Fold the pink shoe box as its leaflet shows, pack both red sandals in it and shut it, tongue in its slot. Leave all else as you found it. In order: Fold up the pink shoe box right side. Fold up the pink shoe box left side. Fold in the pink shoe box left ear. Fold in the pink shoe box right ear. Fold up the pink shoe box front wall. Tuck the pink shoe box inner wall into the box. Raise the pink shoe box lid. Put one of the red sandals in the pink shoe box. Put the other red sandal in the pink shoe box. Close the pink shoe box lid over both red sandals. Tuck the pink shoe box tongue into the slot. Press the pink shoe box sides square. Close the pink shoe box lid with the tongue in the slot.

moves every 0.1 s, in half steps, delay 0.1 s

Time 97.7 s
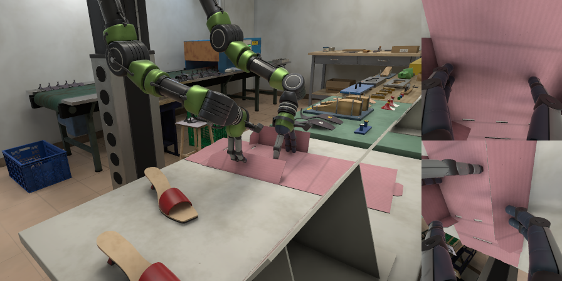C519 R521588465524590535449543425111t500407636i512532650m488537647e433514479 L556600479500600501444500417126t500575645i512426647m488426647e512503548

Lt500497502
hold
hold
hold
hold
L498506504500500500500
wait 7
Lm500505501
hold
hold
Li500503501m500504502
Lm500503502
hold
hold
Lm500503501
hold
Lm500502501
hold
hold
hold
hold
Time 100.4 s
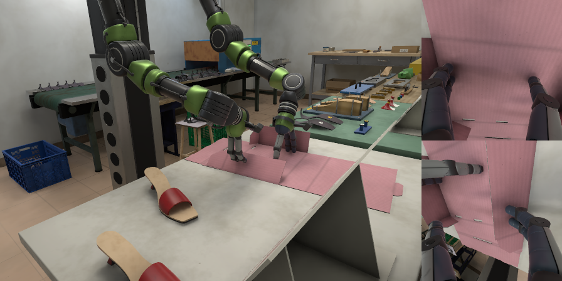C519 R521588465524590535449543425111t500407636i512532650m488537647e433514479 L556600479500600500444500417126t500575645i512426647m488427647e512503548

Lm500502501
hold
Li500502501m500501500
hold
Lt500497502
hold
hold
Lt500497501
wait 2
Li500503500m500501500
hold
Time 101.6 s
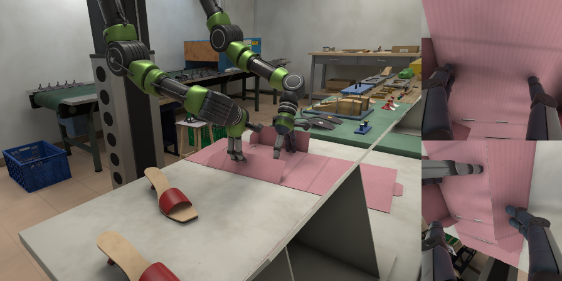C519 R521588465524590535449543425111t500407636i512532650m488537647e433514479 L556600479500600500444500417126t500575646i512426647m488426647e512503548

Lm500500501
Lt500497501m500500501
hold
Lt500497500i500502501
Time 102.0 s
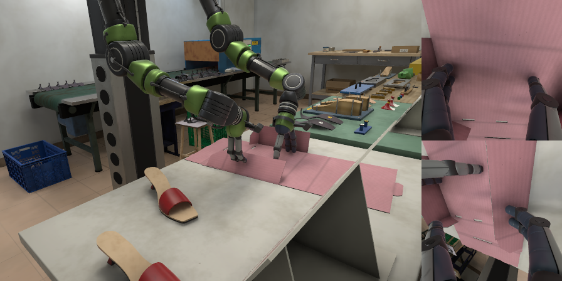C519 R521588465524590535449543425111t500407636i512532650m488537647e433514479 L556600479500600500444500417126t500575646i512427646m488426647e512503548

Li500502502
Lm500501500
Lt500498501
Li500502501
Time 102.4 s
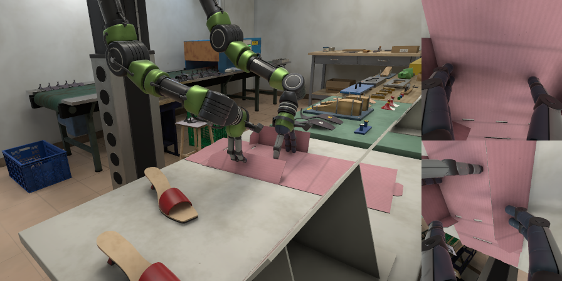C519 R521588465524590535449543425111t500407636i512532650m488537647e433514479 L556600479500600501444501417126t500575645i512426647m488426647e512503548

Lm500501500
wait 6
Li500501500
Lt500498502
hold
hold
Lt500498501
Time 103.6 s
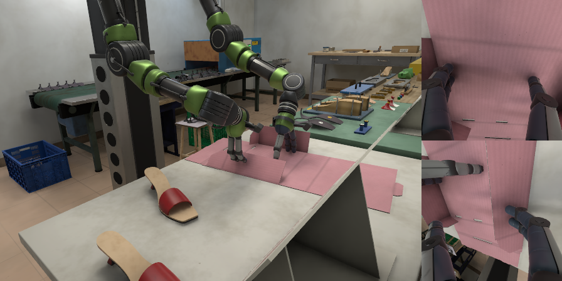C519 R521588465524591535449543425111t500407636i512532650m488537647e433514479 L556600479500600500444500417126t500575646i512427647m488426646e512503548

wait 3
Li500500501
hold
hold
Lt500499500
L498508504m500500501
Li500500499
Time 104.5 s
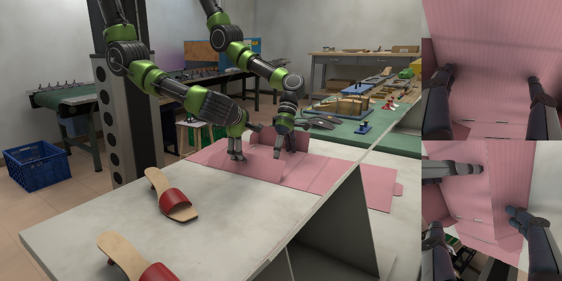C519 R521588465524590535449543425111t500407636i512532650m488537647e433514479 L556600479500600500444500417126t500575646i512426647m488426646e512503548

hold
R498494498 Lt500499500
R492486490498500500500 Lm500501500
R484480476
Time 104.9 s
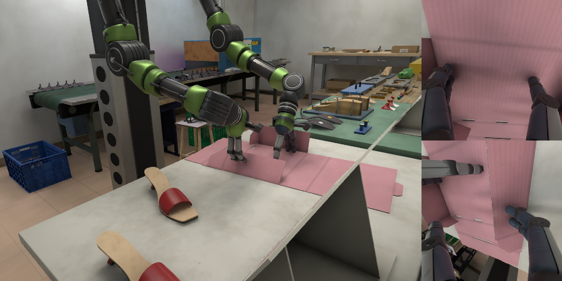C519 R521587465524590535449543425111t500407636i512532650m488537647e433514479 L556600479500600500444500417126t500575645i512426646m488425647e512503548

R476478464496500502500
R468486454i500499501
R464494448496500504500
R464504448496500504500
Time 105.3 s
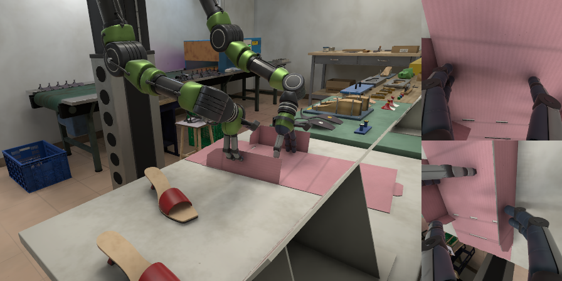C519 R517584459523591534449541424110t500407636i512531651m488537647e431514478 L556600479500600500444500417126t500575645i512426646m488426647e512503548

R468510454
R476512466496500502500 Li500501501
R486508480
Lm500502501
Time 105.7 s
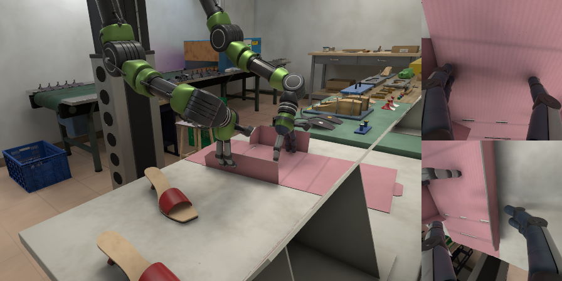C519 R512586451522592532448539423110t500407636i512530651m488537647e431514476 L556600479500600500444500417126t500575645i512426646m488426647e512503548

hold
Lt500499501m500502500
hold
Ri500498498
Ri500489496
Ri500489496
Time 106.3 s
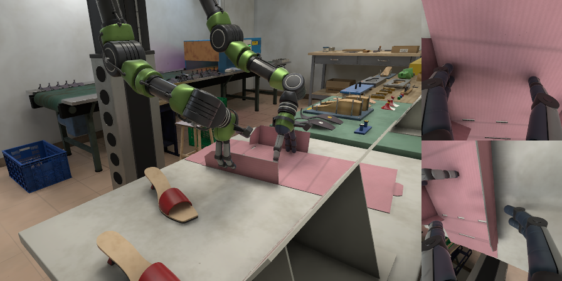C519 R512586450522593531448538423110t500407636i512530651m488537647e431514476 L556600479500600500444500417126t500575646i512426647m488426646e512503548

Ri500491497 Lt500498501
Lm500502501
hold
hold
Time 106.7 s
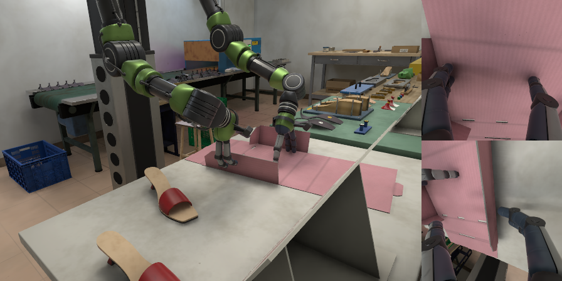C519 R512586450522593531448538423104t500407636i512518646m488537647e431514476 L556600479500600500444500417126t500575646i512426647m488426646e512503548

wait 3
R480508516500502500500 Lt500498500m500502502
R458516532502504500500
R442524546502508500500
R438526548502510498500 Li500501500
R436526552502510498500
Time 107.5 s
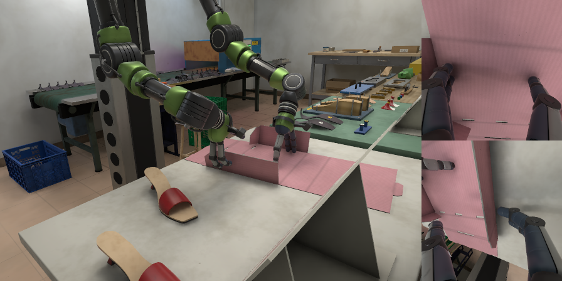C519 R506588454522592531447539425104t500407636i512518646m488537647e426516480 L556600479500600501444500417126t500575645i512426647m488426647e512503548

R434524556502508498500
R432526556502508498500 Lt500499501
R436524552502508498500 Lm500502500
R458514548
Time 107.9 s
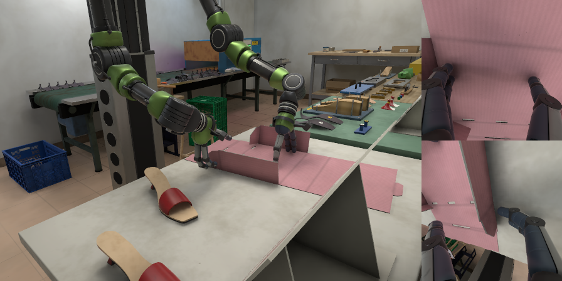C519 R495592463525592531443540428104t500407636i512518646m488537647e415517491 L556600479500600501444501417126t500575645i512426646m488426647e512503548

R488502546500504500500 Lm500502500
R510496540500510500500 Lt500498501
R520496536500520500500
R522498530500528500500
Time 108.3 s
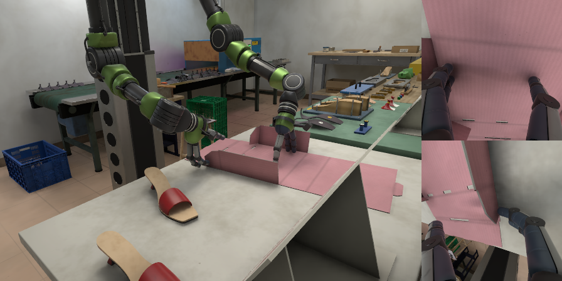C519 R491594471527591530441540430104t500407636i512518646m488537647e409517497 L556600479500600500444500417126t500575645i512426646m488426646e512503548

R524498528500530500500
R528498524500530500500i500498500
R530498522500530500500i500497500
R534498518500530498500i500494500
